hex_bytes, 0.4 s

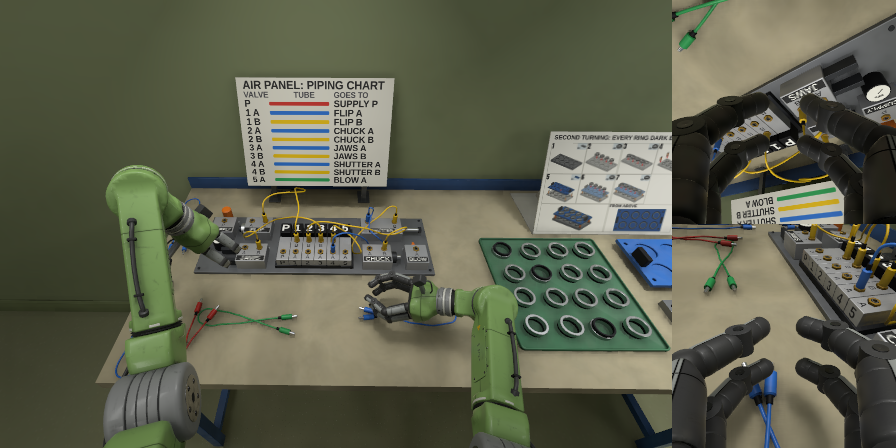R 91 676 421, -88 35 32, 29 -12 95, 18, tips 19 -17 147, 18 17 146, -18 17 146, -18 -17 147. L -252 564 465, 21 93 31, -82 0 57, 22, tips 18 19 146, 18 -19 147, -18 -19 146, -18 19 147. Base. Head 0 46. Camera 743, 0 72 70, 100 0 0

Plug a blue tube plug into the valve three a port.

75580E82D83D85393FDA18008008008008008008008008008008008007FC7FE802800800800D3D800800800800800800800800800800800800800800800800800
